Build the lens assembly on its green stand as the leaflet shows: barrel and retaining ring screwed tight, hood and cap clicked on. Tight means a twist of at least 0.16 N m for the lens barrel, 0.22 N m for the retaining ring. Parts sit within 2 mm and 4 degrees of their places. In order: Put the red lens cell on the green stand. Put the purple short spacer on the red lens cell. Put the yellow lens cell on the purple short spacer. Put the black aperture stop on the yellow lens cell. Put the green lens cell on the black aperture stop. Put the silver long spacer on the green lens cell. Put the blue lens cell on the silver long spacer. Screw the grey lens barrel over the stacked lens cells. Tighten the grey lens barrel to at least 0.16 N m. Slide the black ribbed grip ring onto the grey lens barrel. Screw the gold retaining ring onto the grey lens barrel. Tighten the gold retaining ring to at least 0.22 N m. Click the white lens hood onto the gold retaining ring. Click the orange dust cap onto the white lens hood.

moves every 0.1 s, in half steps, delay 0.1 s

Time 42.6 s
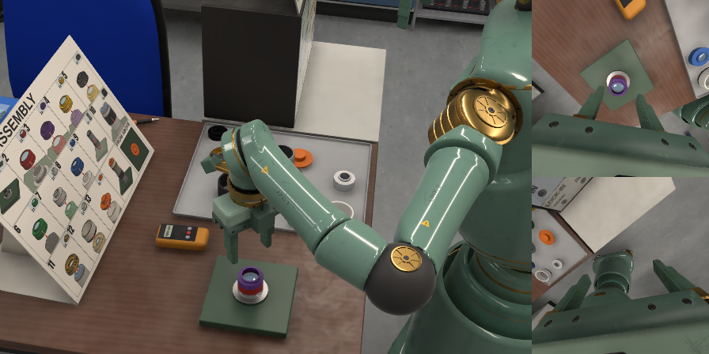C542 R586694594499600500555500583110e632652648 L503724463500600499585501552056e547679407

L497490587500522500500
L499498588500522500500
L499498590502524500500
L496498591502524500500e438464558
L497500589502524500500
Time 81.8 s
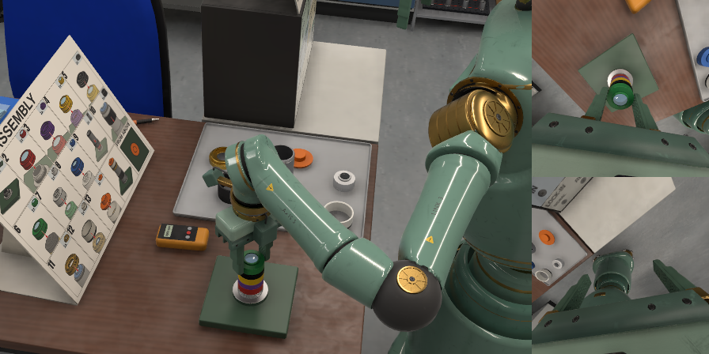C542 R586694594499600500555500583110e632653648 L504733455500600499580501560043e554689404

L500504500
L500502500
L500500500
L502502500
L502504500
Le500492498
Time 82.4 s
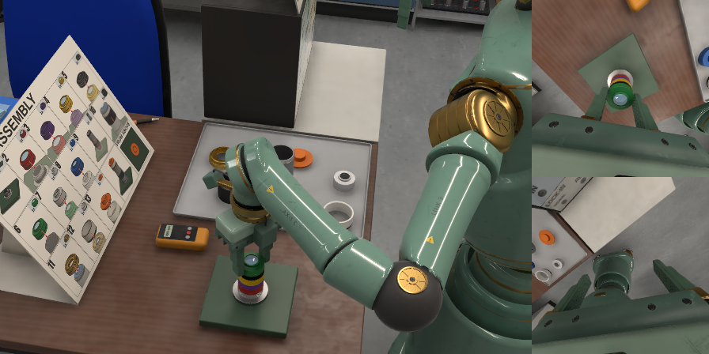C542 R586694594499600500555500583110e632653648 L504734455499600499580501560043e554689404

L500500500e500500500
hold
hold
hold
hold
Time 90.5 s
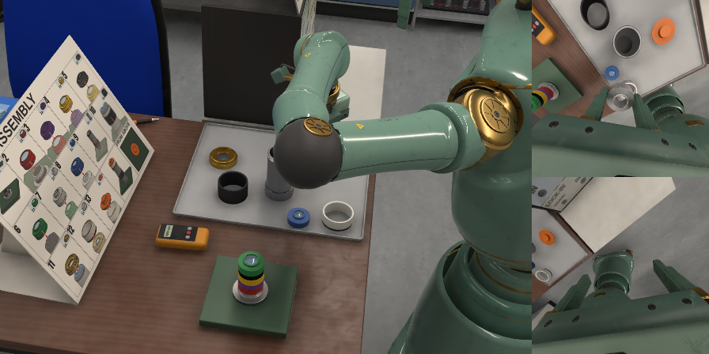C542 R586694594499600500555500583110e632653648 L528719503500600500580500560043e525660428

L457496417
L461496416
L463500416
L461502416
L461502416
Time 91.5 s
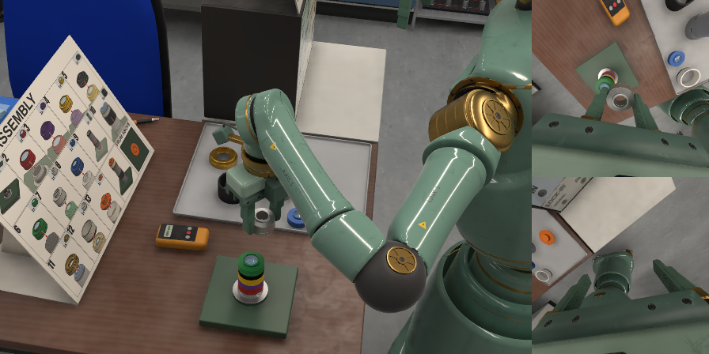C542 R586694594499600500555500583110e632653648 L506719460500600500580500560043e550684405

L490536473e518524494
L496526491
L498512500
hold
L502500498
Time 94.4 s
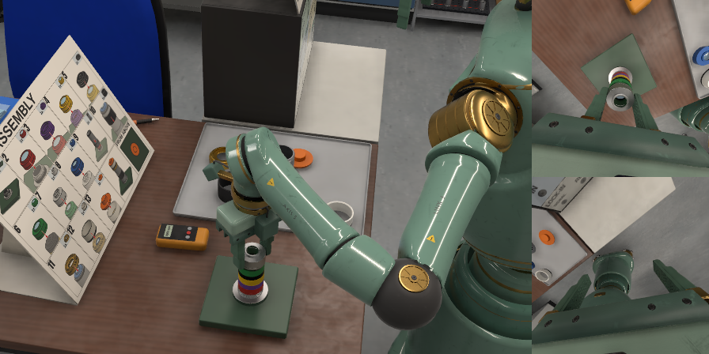C542 R586694594499600500555500583110e632653648 L504730455499600499580501560043e554688404

L502504498
L502502498
Le503492497
L500502498
L502504498
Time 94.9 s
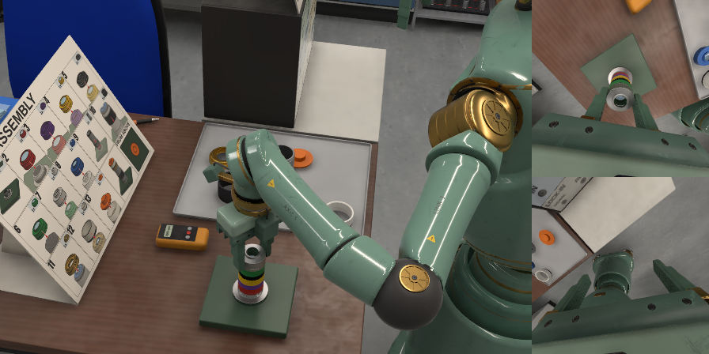C542 R586694594499600500555500583110e632653648 L504730455500600499580501560043e554687404

L502506498
L500500498
hold
hold
hold
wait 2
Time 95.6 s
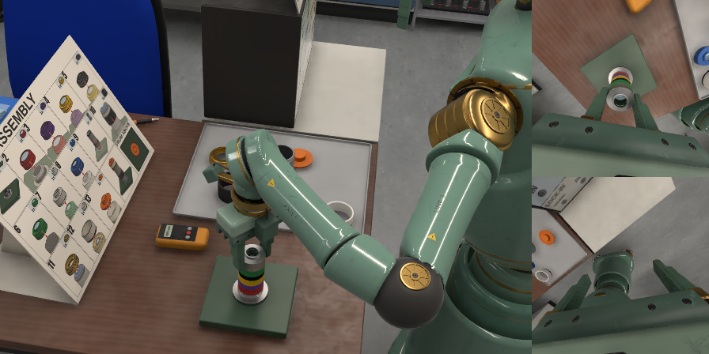C542 R586694594499600500555500583110e632653648 L504730454500600499580501560043e554687404

L502500500
L500500502
hold
L500498502
L500498502
hold
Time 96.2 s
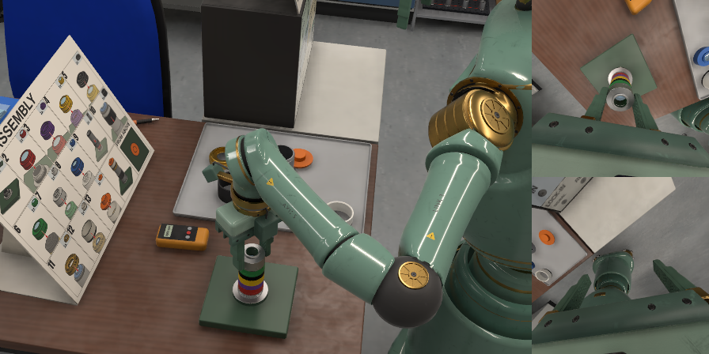C542 R586694594499600500555500583110e632653648 L504730455500600499580501560043e554687404

hold
L500500500
L500500502
hold
L500500502
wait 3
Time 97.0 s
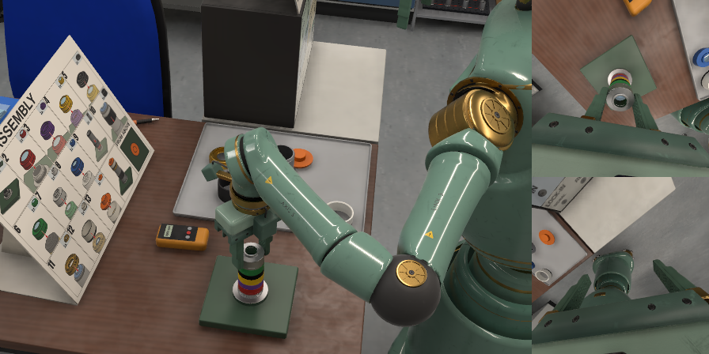C542 R586694594499600500555500583110e632653648 L504730455500600499580501560043e553686404

L500498498500500500514
L500498498500500500511
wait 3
L500500500
hold
hold
L500490500
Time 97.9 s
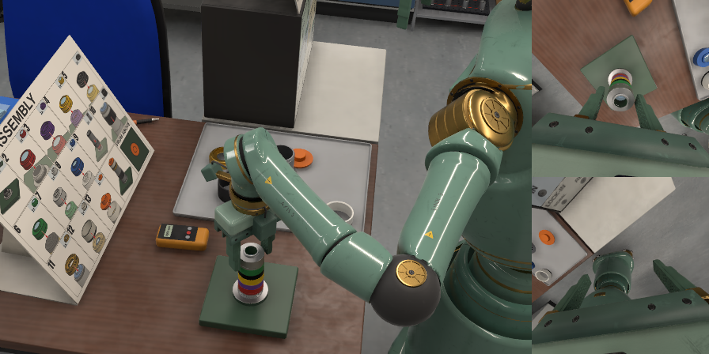C542 R586694594499600500555500583110e632653648 L504730455500600499580501560054e553686404

L500478500
L502462500
L503450505500502500500
L512456527500508500500
L524472550500514500500
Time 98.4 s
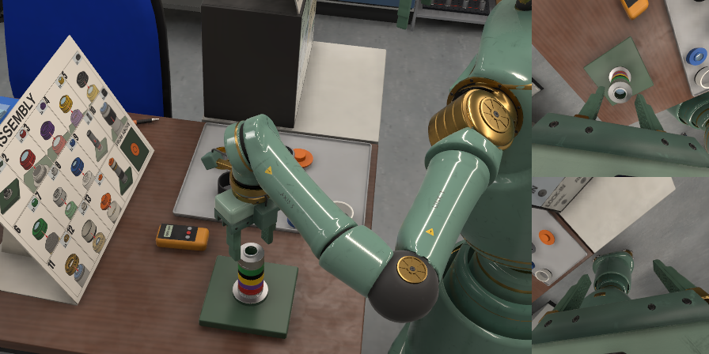C542 R586694594499600500555500583110e632653648 L504722456499600499581501559054e551683405

L532488567500516500500
L537500572500516498500
L537504572500516498500
L537504572502518500500
L537504574502518500500
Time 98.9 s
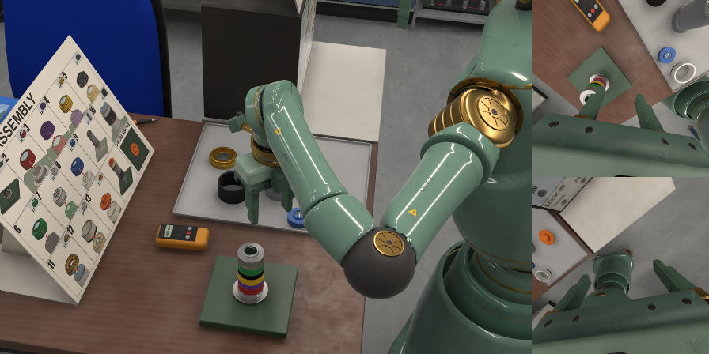C542 R586694594499600500555500583110e632653648 L513720474500600499589501546054e541676411

L535506573502518498500
L533506575502518498500e447460548
L531508572500516500500e447456554
L531522566502514500500e451466557
L530540558502514500500
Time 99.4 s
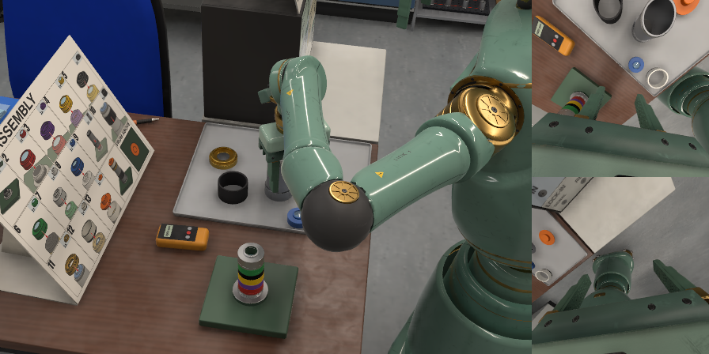C542 R586694594499600500555500583110e632653648 L522722494499600499595501532054e527666425

L520556539
L514568521
L507568508
L500560502
L498544500
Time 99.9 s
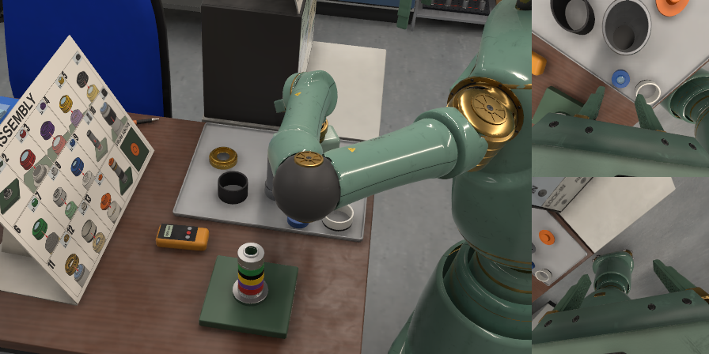C542 R586694594499600500555500583110e632653648 L527739502499600499596501527054e521669432

L500526500
hold
L500502500
hold
hold
L502504500
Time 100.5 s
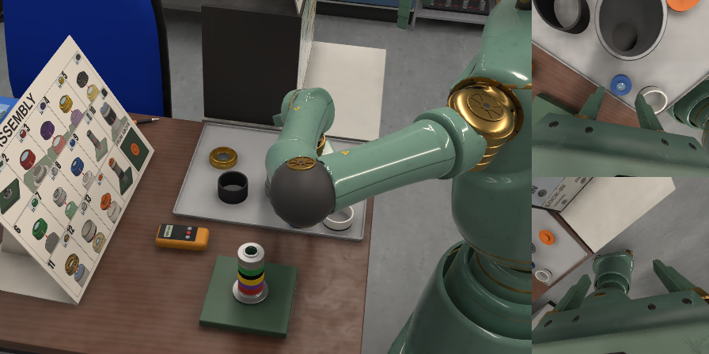C542 R586694594499600500555500583110e632653648 L526744502499600499596501527054e520671433

L500510500
L500518500
L500526502
L502530502
L502528502
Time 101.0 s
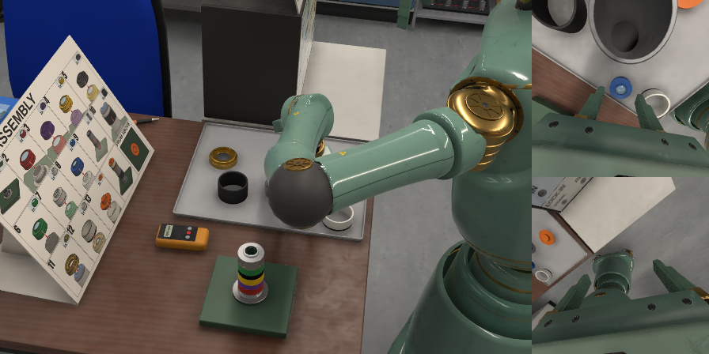C542 R586694594499600500555500583110e632653648 L526749502499600499596501527054e519673434

L502524500
L502518500
L500512502
L500506500
L500502500
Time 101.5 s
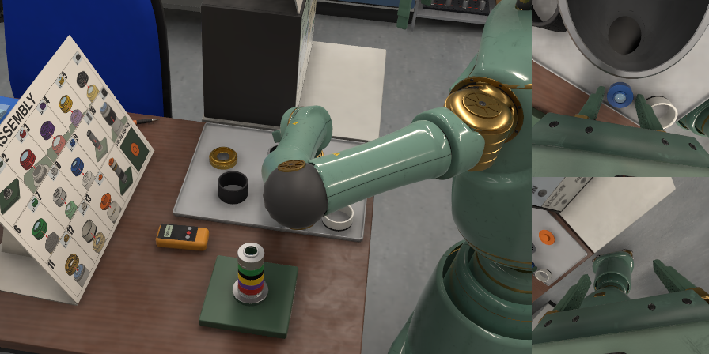C542 R586694594499600500555500583110e632653648 L526754503499600499596501527054e518675436

hold
hold
L502498500500500500494
hold
L500498500500500500494
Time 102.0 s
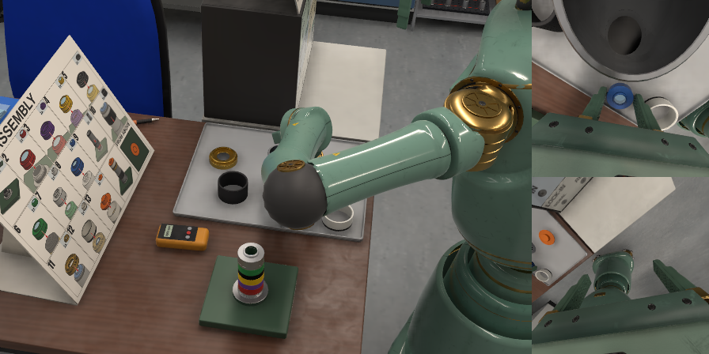C542 R586694594499600500555500583110e632653648 L526755503499600499596501527048e518675436

hold
L500500500500500500494
hold
hold
hold
L502490498
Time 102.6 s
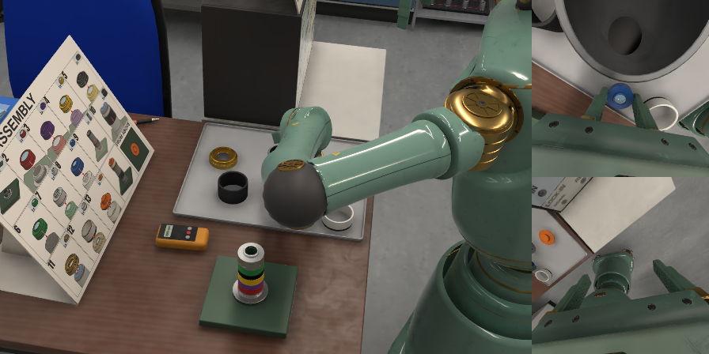C542 R586694594499600500555500583110e632653648 L526754503499600499596501527043e518675436

L502478498
L500460498e506480493
L500442498e507472487
L499428496e512472484
L498420489e517472479
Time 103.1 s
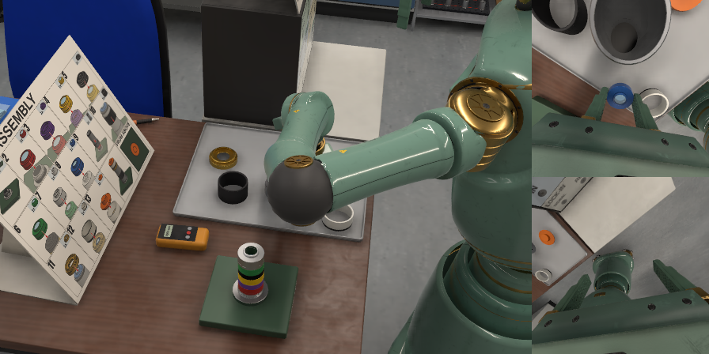C542 R586694594499600500555500583110e632653648 L526742502499600500596501527043e520670432

L491420476500494500500
L483428464500488500500
L476438450498486498500
L474446439498484498500
L471454434498482500500
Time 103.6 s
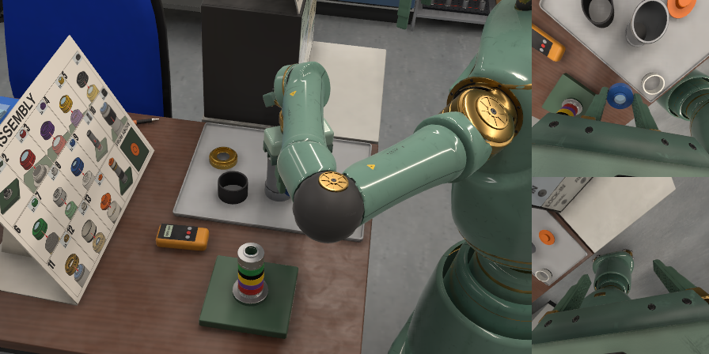C542 R586694594499600500555500583110e632653648 L521723491500600501593500537043e531669419

L470460432498480502500
L469466428498480500500
L465472425498482500500
L464480422498482500500
L466484423498482502500
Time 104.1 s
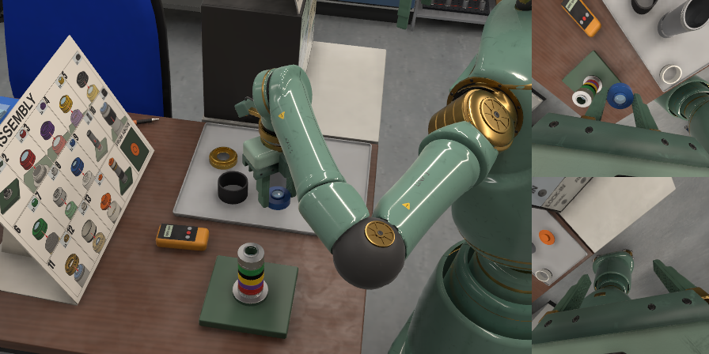C542 R586694594499600500555500583110e632653648 L511715470500600501585500553043e543677409

L466492421498484502500e537534481
L466502421498486500500
L473522437498492500500
L483538457
L490534479498500502504
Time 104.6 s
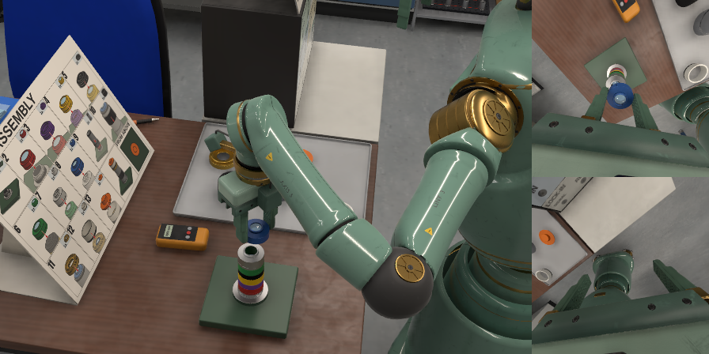C542 R586694594499600500555500583110e632653648 L505718455500600500580500560043e551685405

L495524493
hold
hold
hold
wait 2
L502504500
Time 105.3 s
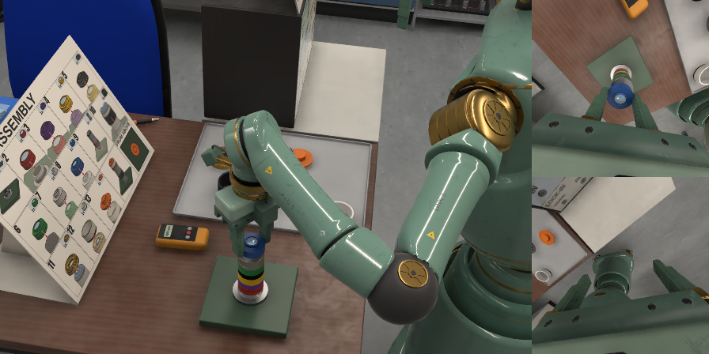C542 R586694594499600500555500583110e632653648 L504722454500600499580501560043e552686404

L502506502
L501508504500498500500
L499508504
L500506502
L500504502
